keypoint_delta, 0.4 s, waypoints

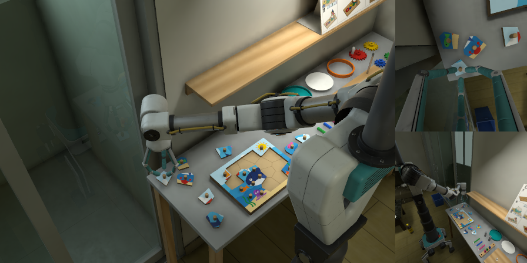R -160 1214 946, 0 100 0, -6 0 -100, 24, tips 0 -18 199, 16 9 199, -16 9 200. Base. Camera 1262, -3 73 68, 100 4 0

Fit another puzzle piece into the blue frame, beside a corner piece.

R499524502501499493501500509t500505500i496498500m505498500 B500500500
